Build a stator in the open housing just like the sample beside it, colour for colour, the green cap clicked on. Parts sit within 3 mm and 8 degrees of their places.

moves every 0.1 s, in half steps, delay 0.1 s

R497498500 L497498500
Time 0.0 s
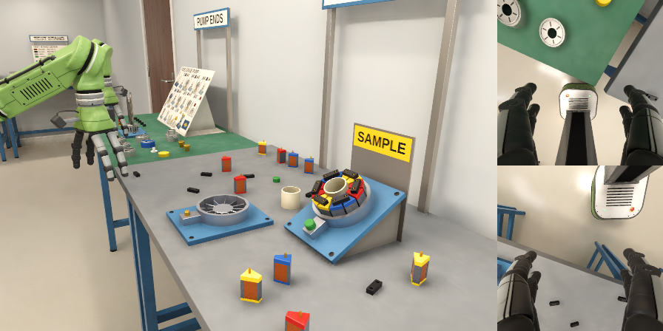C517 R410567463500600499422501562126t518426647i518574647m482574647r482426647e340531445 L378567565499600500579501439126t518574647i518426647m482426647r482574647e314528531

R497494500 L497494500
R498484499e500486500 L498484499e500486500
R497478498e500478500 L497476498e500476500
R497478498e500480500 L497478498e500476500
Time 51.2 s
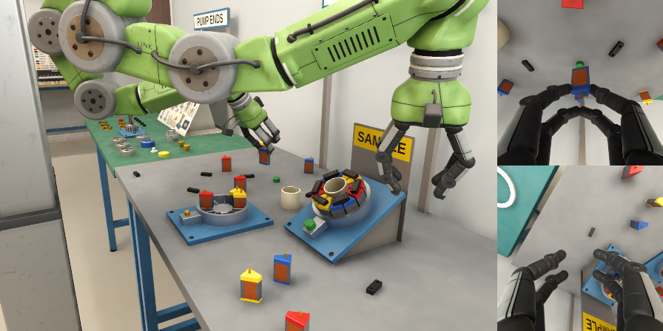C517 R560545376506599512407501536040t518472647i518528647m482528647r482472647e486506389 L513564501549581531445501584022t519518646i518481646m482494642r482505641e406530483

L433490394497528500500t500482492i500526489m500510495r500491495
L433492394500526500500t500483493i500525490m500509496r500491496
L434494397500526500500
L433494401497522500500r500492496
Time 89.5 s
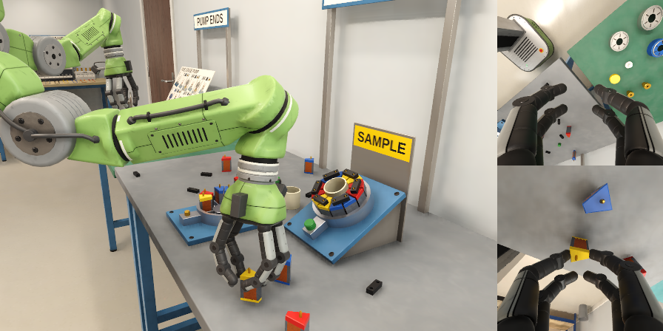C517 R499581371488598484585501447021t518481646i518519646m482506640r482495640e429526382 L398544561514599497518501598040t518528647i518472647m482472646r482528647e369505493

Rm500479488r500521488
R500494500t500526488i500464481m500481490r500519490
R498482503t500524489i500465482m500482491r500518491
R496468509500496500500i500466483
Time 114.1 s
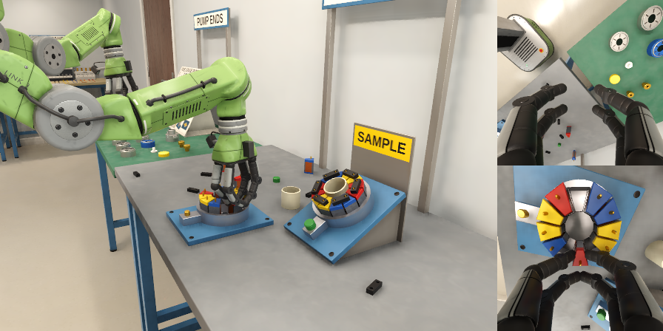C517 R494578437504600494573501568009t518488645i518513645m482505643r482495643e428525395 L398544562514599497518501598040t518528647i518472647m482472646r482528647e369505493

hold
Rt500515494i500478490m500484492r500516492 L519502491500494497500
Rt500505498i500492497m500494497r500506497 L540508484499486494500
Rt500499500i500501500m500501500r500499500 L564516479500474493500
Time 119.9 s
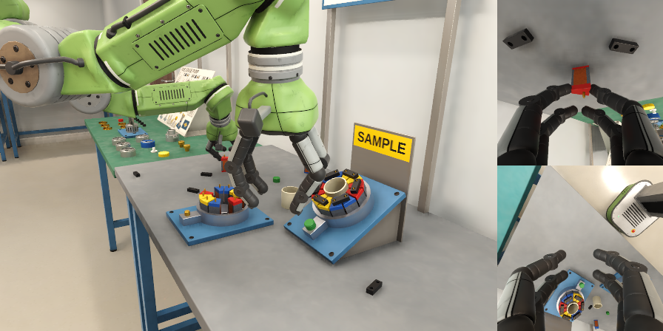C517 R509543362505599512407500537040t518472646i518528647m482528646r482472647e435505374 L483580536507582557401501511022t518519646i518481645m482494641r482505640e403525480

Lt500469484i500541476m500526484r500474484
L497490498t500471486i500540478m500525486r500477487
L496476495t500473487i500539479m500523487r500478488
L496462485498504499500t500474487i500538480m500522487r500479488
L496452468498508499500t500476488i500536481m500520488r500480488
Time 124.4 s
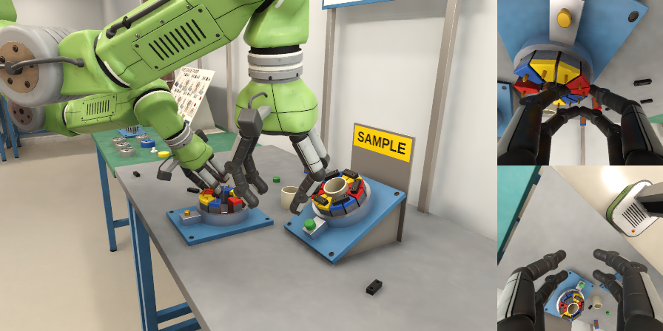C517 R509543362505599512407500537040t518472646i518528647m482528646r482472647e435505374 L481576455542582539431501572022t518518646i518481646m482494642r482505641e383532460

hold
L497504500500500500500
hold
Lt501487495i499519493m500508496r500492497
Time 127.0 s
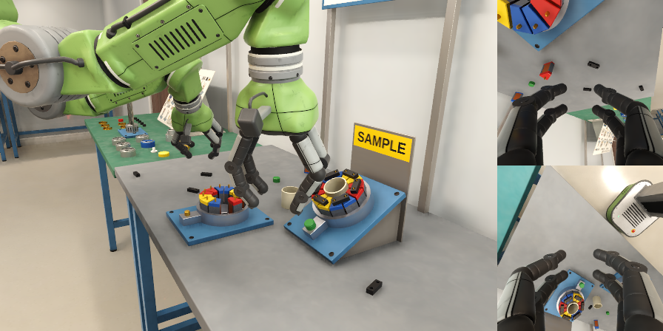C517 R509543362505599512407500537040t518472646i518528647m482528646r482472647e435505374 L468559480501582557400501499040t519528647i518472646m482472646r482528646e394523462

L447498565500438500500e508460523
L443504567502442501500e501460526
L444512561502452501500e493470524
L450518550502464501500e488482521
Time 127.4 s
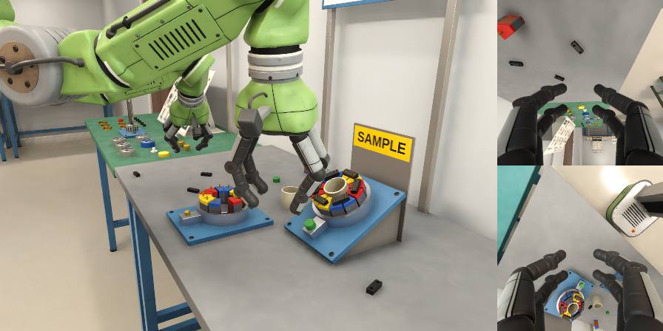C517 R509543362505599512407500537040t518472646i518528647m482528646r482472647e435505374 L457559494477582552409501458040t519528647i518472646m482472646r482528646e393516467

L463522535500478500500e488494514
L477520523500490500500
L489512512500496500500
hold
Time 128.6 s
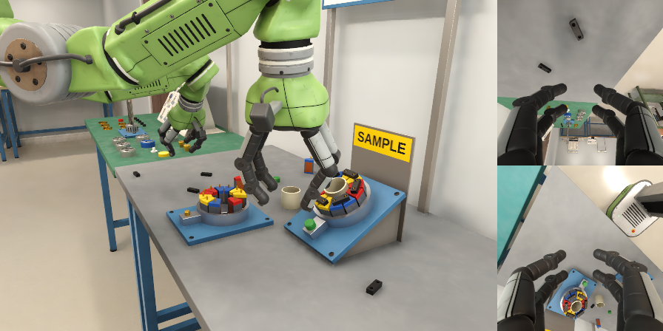C517 R516542360506599511407501537040t518472646i518528647m482528646r482472647e448505371 L458564498470582548416502445040t519528647i518472646m482472646r482528646e404516465

B544459501
B542460500
B538465500
B530472500
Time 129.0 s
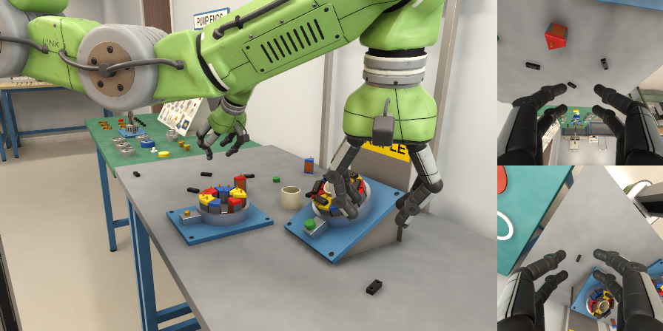C517 R544544353504599512407500537040t518472646i518528647m482528646r482472647e471505365 L485564491469582549416501445040t519528647i518472646m482472646r482528646e427516459

B519482500
hold
hold
hold
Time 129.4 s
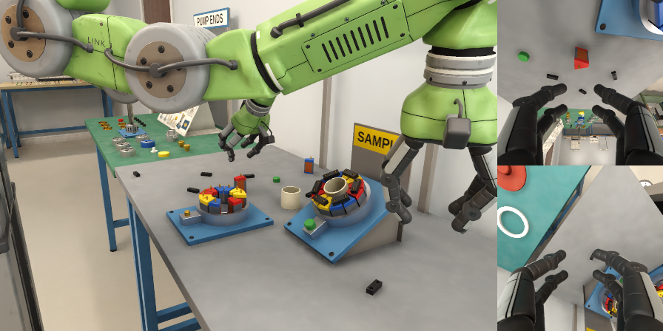C517 R552544351505599512407500537040t518472646i518528647m482528646r482472647e477505364 L493564489469582548416501445040t519528647i518472646m482472646r482528646e433516458

hold
hold
hold
hold
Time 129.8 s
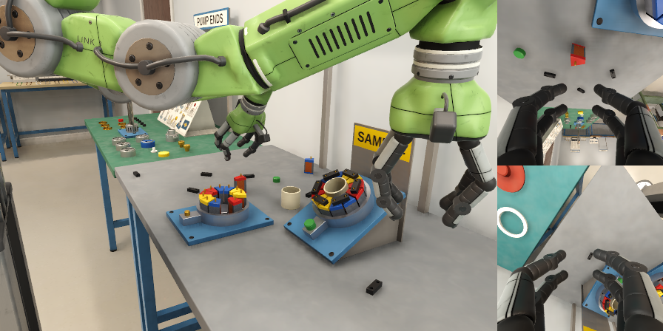C517 R551543351505599512407501537040t518472646i518528647m482528646r482472647e478505364 L492564490470582548416501445040t519528647i518472646m482472646r482528646e434516458

hold
hold
hold
L494500501
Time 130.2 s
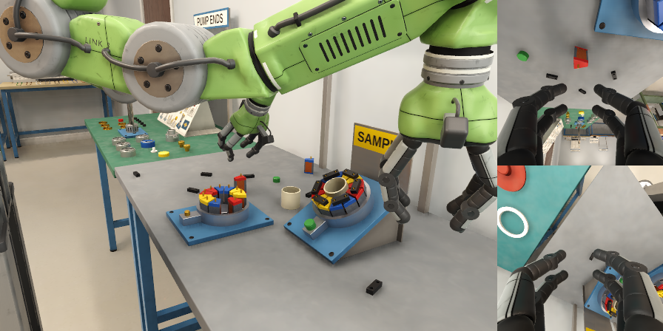C517 R552543351505599512407500537040t518472646i518528647m482528646r482472647e478505364 L492564490469582548416501445040t519528647i518472646m482472646r482528646e434516458

L497514500
L499530502
L498536503
L498528503
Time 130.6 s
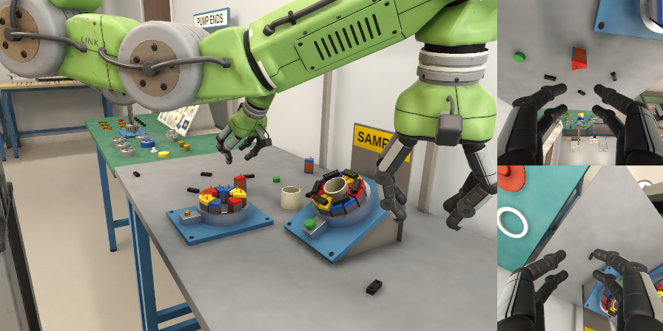C517 R551543351505599512407500537040t518472646i518528647m482528646r482472647e478505364 L492568490469582548416501445040t519528647i518472646m482472646r482528646e434519458

L496516502
hold
hold
R497498500
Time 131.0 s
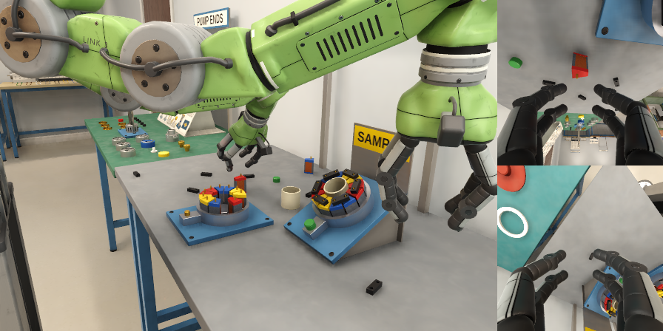C517 R551543351505599512407500537040t518472646i518528647m482528646r482472647e478505364 L492571490469582548416501445040t519528647i518472646m482472646r482528646e434520458

hold
hold
L500500500
L502502501
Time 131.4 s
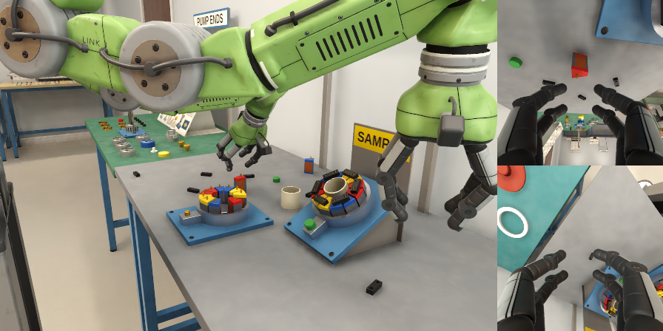C517 R551543351505599512407500537040t518472646i518528647m482528646r482472647e478505364 L492571490469582548416501445040t519528647i518472646m482472646r482528646e434520458

hold
hold
hold
L496508499
L496520499
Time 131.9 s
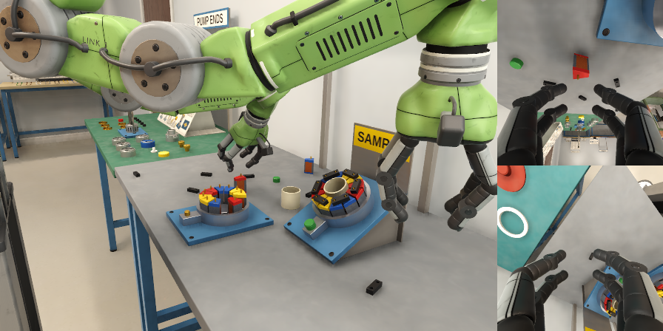C517 R551543351505599512407500537040t518472646i518528647m482528646r482472647e478505364 L493572490469582548416501445040t519528647i518472646m482472646r482528646e434521458

L496530499
L496532499
L497528500
L497522500
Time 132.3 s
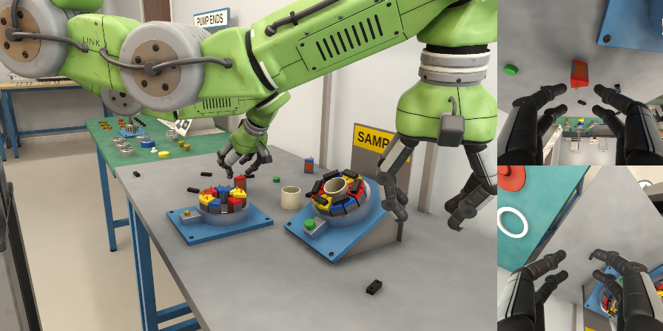C517 R551543351505599512407500537040t518472646i518528647m482528646r482472647e478505364 L492578490469582548416501445040t519528647i518472646m482472646r482528646e434524458

hold
L497502500t500497500i500503500m500502500r500498500
Lt500492500i500508500m500508500r500492500
Lt500489500i500512500m500511500r500489500
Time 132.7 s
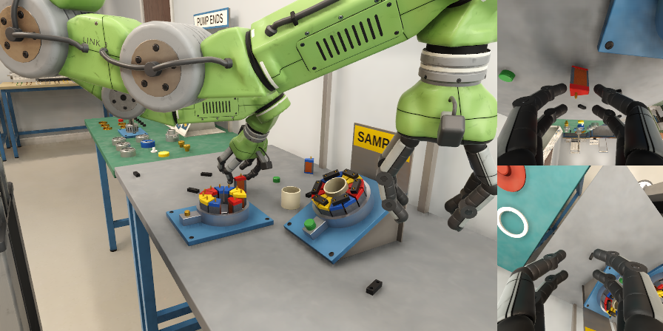C517 R551543351505599512407500537040t518472646i518528647m482528646r482472647e478505364 L492580490469582548416501445037t519526647i518473646m482473646r482527646e434525458

Lt500496499i500506499m500506499r500495499
Lt500488495i500519493m500519493r500482493
Lt500477488i500534482m500531483r500469483
Lt500470484i500541476m500536478r500464478
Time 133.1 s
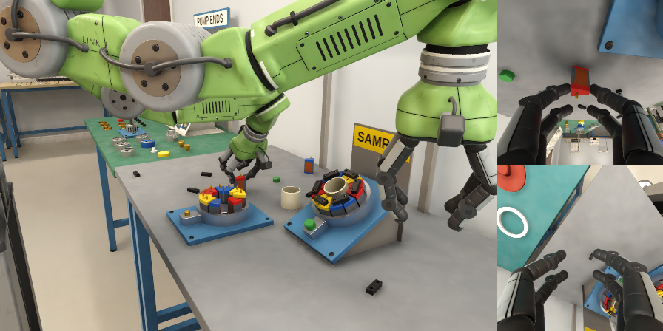C517 R551543351505599512407500537040t518472646i518528647m482528646r482472647e478505364 L492580490469582548416501445024t519520646i518480646m482484645r482517645e434525458

Lm500524485r500476485
L498496499t500470485i500541476m500524486r500476486
L497482498500502500500
L496466495500504500500
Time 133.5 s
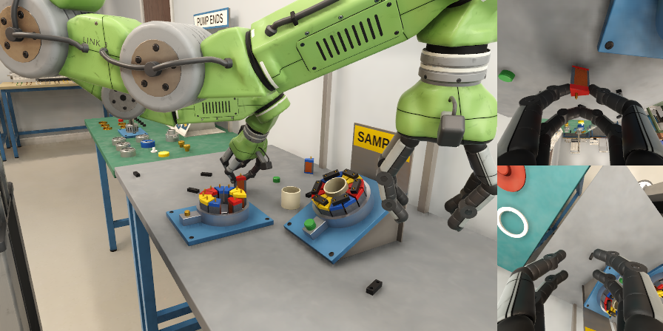C517 R551543351505599512407500537040t518472646i518528647m482528646r482472647e478505364 L492580490469582548416501445021t519518645i518481646m482495640r482505640e434524458

L497450480500514500500t500472486i500540477m500523486r500477486
L499438460500526500500t500473487i500539478m500522487r500478487
L499434436500540500500t500474488i500538480m500520488r500479488
L499434418500552500500i500537481m500520489r500480489
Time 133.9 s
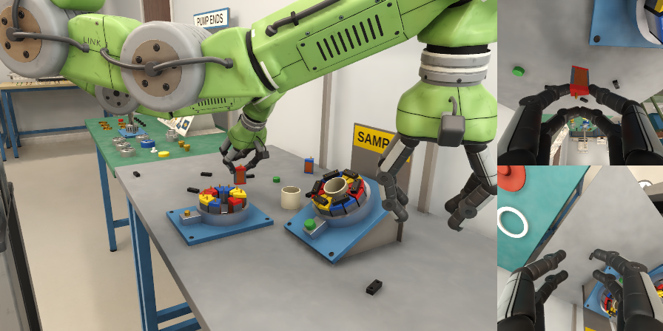C517 R551543351505599512407500537040t518472646i518528647m482528646r482472647e478505364 L493569484477582552410501457021t519518645i518481646m482495641r482505640e429521455

L499444408502560501500t500475488i500536481m500519489r500481489
L499456404502562501500t500476489i500535482m500518490r500482490e459486486
L500468400499560502500t500477490i500534483m500517491r500483491e468488487
L500478400499556502500t499478490m500516491r500484491
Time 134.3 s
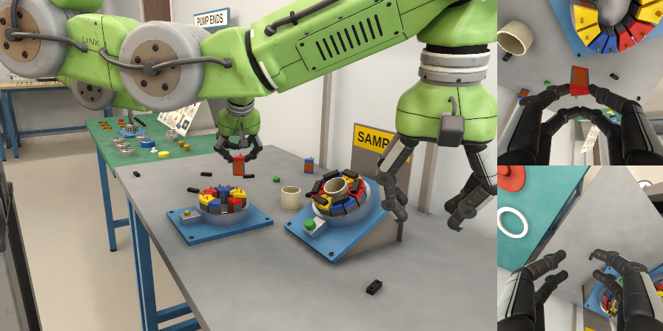C517 R551543351505599512407500537040t518472646i518528647m482528646r482472647e478505364 L494558464501582558400502499021t519518645i518480646m482495641r482505641e420518452

L499500411500544500500i500533484r500484492
L498520430500532500500t500479491i500532485m500515492r500485492
L498532457500518500500i500531485m500514492r500486492
L498532482
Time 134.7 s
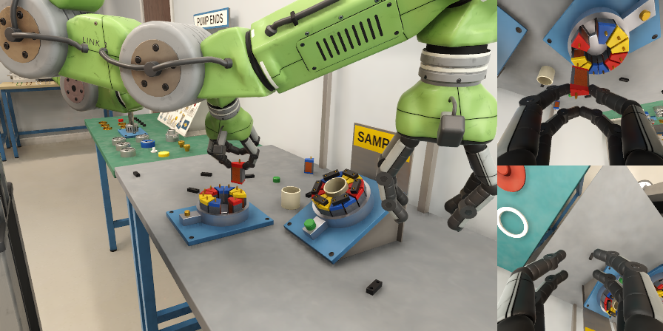C517 R551543351505599512407500537040t518472646i518528647m482528646r482472647e478505364 L495559447517581556404501528022t518518646i518480646m482495641r482505641e418520450

L496520495497502500500t500480491i500530486m500513493r500486493
hold
hold
hold
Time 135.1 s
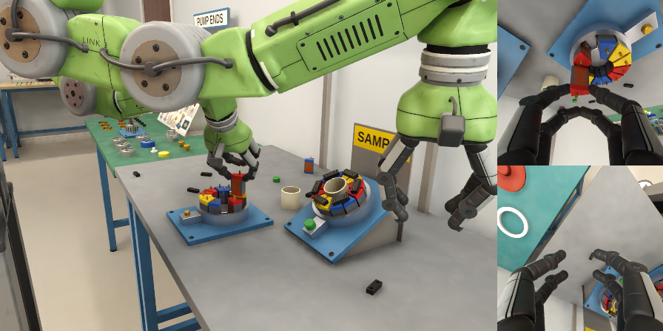C517 R551543351505599512407500537040t518472646i518528647m482528646r482472647e478505364 L495563445518582555404501529022t519518646i518480646m482495641r482505641e417522450

L498500503
L498500506500502500500
hold
L498498503
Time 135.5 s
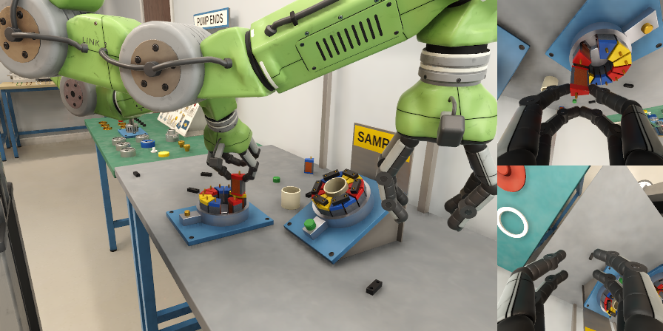C517 R551543351505599512407500537040t518472646i518528647m482528646r482472647e478505364 L495563446518582554405501530022t519518646i518480646m482495641r482505641e417522450

L498502503t500480492r500487494
L496508502
L497514500
L497518500t499481492i501529487m500512494
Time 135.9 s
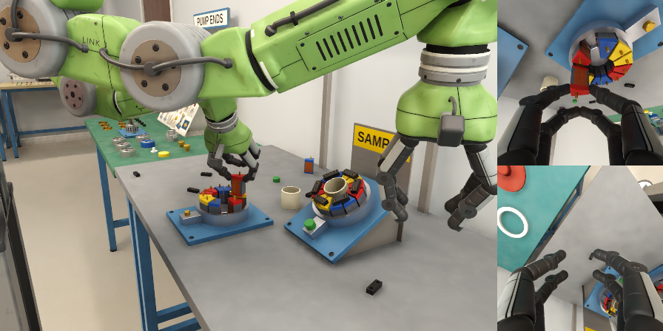C517 R551543351505599512407500537040t518472646i518528647m482528646r482472647e478505364 L495564446518582555405501530022t519518646i518481646m482495641r482506642e417523450

L496522502500502500500i501528487m500511494r500488494
L496522502t500482492i501527488m500511495r500489494
L497518500
L498514499
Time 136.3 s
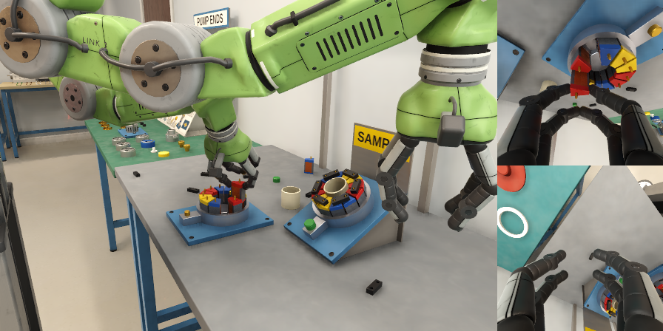C517 R551543351505599512407500537040t518472646i518528647m482528646r482472647e478505364 L495569447518582555405501531022t518518646i518480646m482494642r482505642e416524451

L498512499
L501510498t500482493i501526489m500510495r500490495
L500510500498500499500
L499512502
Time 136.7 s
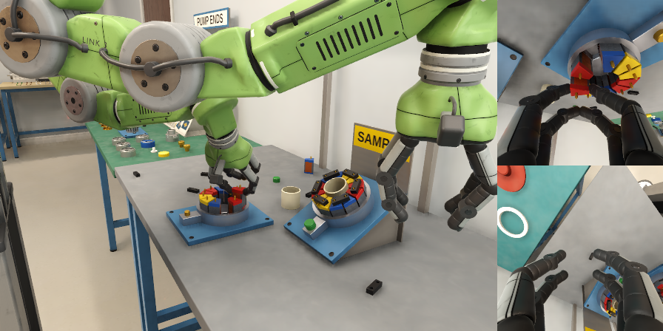C517 R551543351505599512407500537040t518472646i518528647m482528646r482472647e478505364 L496572446518582555405501531022t519518646i518480646m482494642r482505642e417525450

L497514500t500483493i501526489r500491495
L496514499
L496512499
L494508501i501525489m500509495
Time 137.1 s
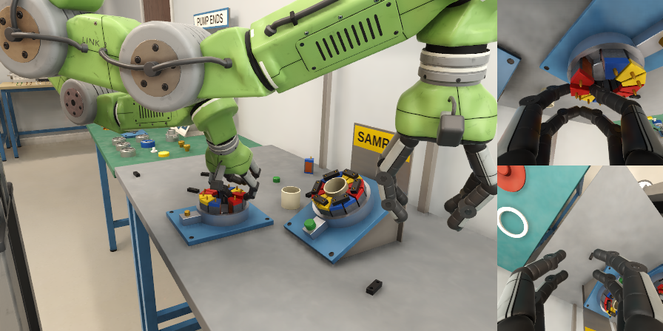C517 R551543351505599512407500537040t518472646i518528647m482528646r482472647e478505364 L495575446518582554405501531022t519519646i518481646m482494642r482506641e416527450

L496504502
hold
hold
hold
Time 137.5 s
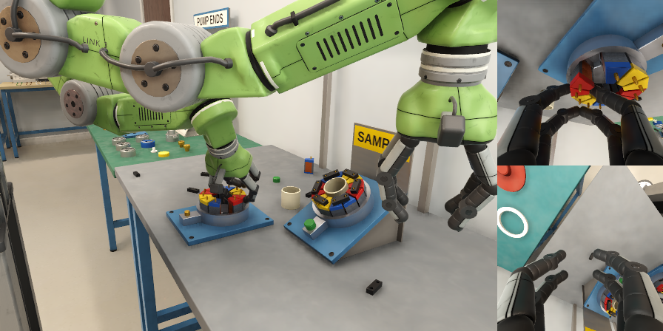C517 R551543351505599512407500537040t518472646i518528647m482528646r482472647e478505364 L495576446519582554405501531022t519518646i518480646m482494641r482506641e416527451

Lt499482493i501526489m500510495r500490495
Lt500486495i501520493m500508497r500493497
Lt500495499i500507498m500503499r500497499
Lt500501500i500499500m500499500r500501500
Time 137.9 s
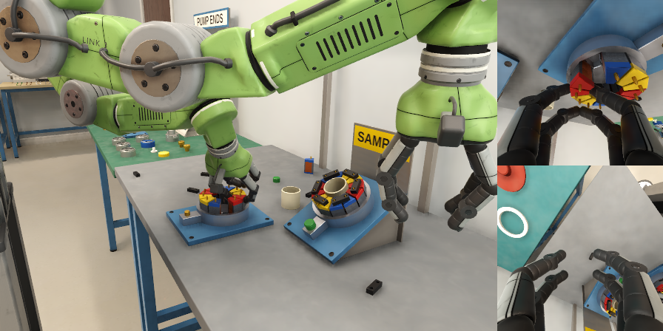C517 R551543351505599512407500537040t518472646i518528647m482528646r482472647e478505364 L495576446519582554405501531023t519519646i518480646m482494642r482506642e416527451

Lt500501500m500499500r500501500
Lt500502500i500499500m500498500r500502500
Lt500502500i500499500m500498500r500502500
Lt500506500i500495500m500492501r500508501
Li500493500m500487503r500514503
Li500495500m500486504r500514504
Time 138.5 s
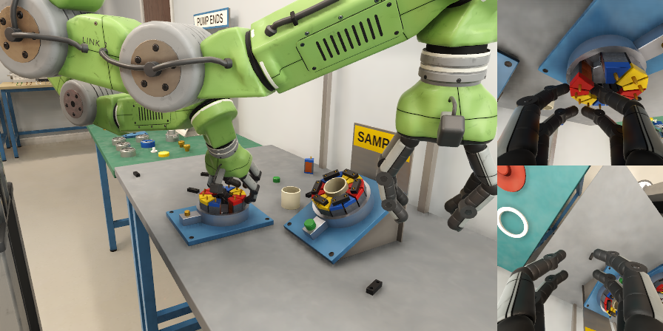C517 R551543351505599512407500537040t518472646i518528647m482528646r482472647e478505364 L495576446519582554405501531035t519525647i518474647m482486643r482514643e416527451

Li500499500m500489503r500511503
L497496500m500493502
L499480502i500502500r500504501
L503460507t500502500i500499500m500496501r500504501
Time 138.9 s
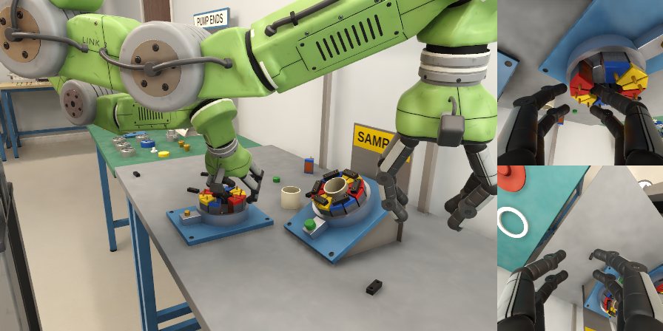C517 R551543351505599512407500537040t518472646i518528647m482528646r482472647e478505364 L495575446519582554405501531038t519526647i518473647m482475647r482525646e416526451

L514450525i500499500m500497500
L528450547502498501500t500501500r500502500
L544464570502496501500e525484503
L555480585501496498500e530488506
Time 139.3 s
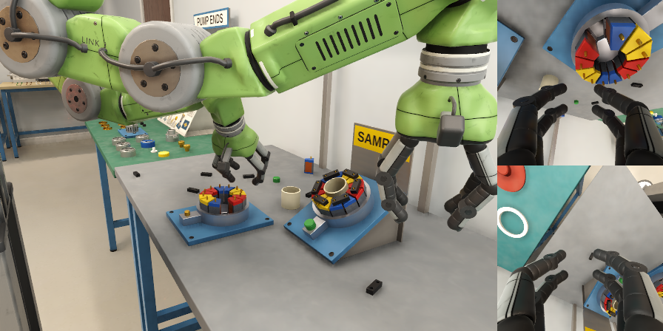C517 R551543351505599512407500537040t518472646i518528647m482528646r482472647e478505364 L500566453518582554405501530040t519528647i518472647m482472647r482527647e418524451

L559490596501496498500
L562492600501496498500
L559496600501496498500
L557498599501496498500
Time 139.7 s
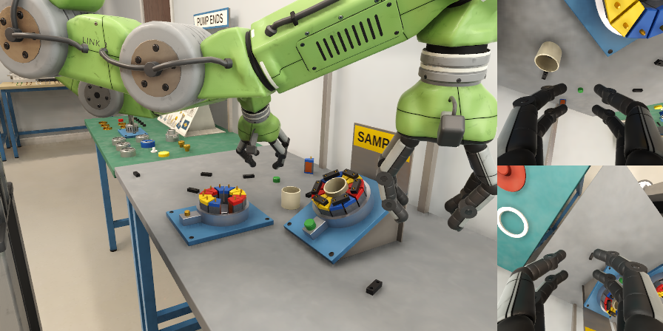C517 R551543351505599512407500537040t518472646i518528647m482528646r482472647e478505364 L514564476516582555404501527040t519528647i518472647m482472647r482528647e428523453

L557500599501496498500
L558498598501496498500
L561498597498496499500
L562496600500496497500
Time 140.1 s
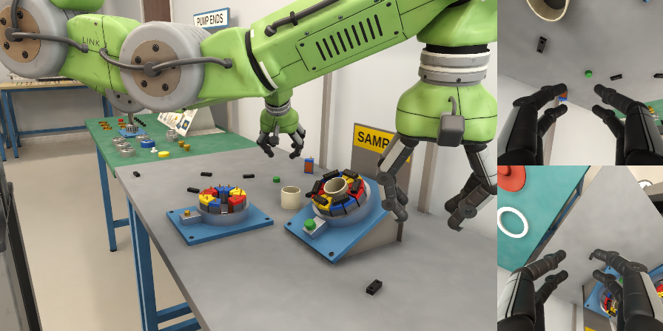C517 R551543351505599512407500537040t518472646i518528647m482528646r482472647e478505364 L526564496513582556403500523040t519528647i518472647m482472647r482528647e441520459

L562496603500496497500
L559498603501496498500
L559500600501496498500
L556506594
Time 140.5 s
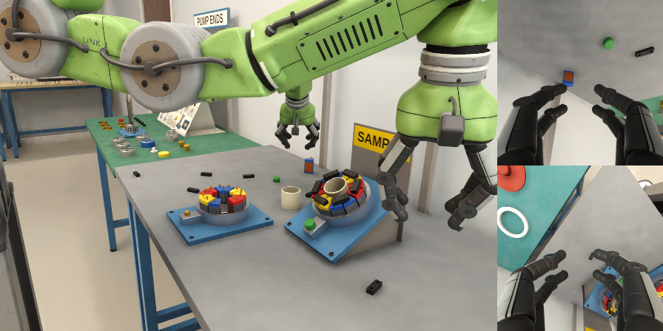C517 R551543351505599512407500537040t518472646i518528647m482528646r482472647e478505364 L539564518511582556402500519040t519528647i518472647m482472647r482528647e456514467

L549516576500498497500
L537526558
L521530532
L509528511
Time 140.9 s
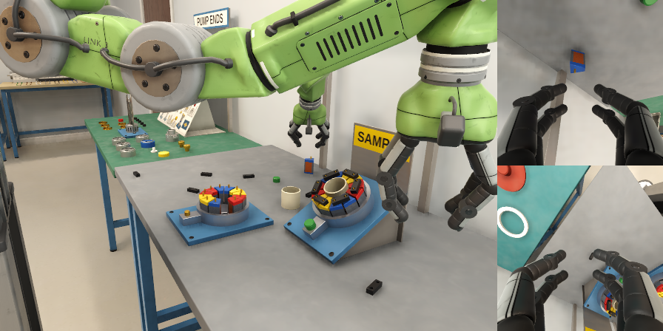C517 R552543351505599512407500537040t518472646i518528647m482528646r482472647e478505364 L548569531510582556402500518040t519528647i518472647m482472647r482528647e466506475

L499518502
L496506499
hold
hold
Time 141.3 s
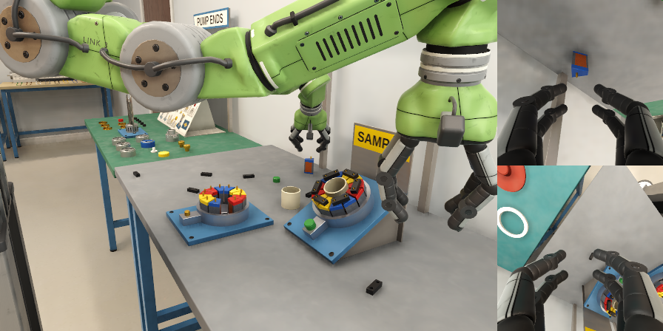C517 R551543351505599512407500537040t518472646i518528647m482528646r482472647e478505364 L548571531511582556402501518040t519528647i518472647m482472647r482528647e467507475

L498510499
L498520496500502500500
L497528493
L496530495
